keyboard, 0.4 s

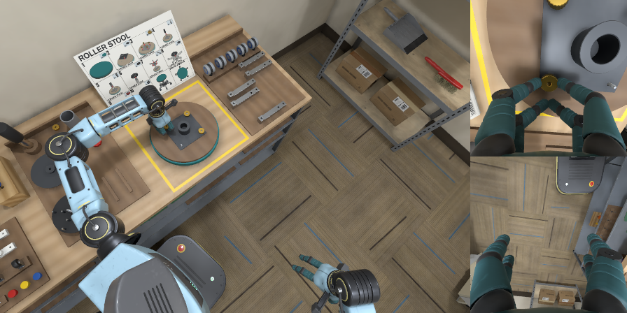R 309 813 -63, 0 100 0, -75 0 66, 112, tips 19 -66 131, 19 66 131, -19 66 131, -19 -66 131. L -214 1011 500, 0 100 0, 70 0 -72, 20, tips 19 19 131, 19 -17 131, -19 -6 128, -19 6 128. Base. Camera 1861, 8 93 35, 100 -9 0

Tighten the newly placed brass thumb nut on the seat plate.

L> a1 w16 e51 x15
